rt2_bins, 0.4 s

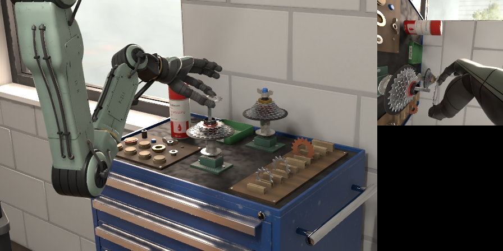R 553 260 196, 71 -42 -56, 58 81 14, 97, tips 17 7 149, 28 84 149, 5 161 140, -19 155 133. Base. Camera -190 -1109 656, 42 85 -33, 89 -46 -5

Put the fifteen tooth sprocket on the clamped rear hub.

0 127 130 124 126 131 153 74 128 128 128 128 128 128 128 128 128 128 128 128 128 128 128
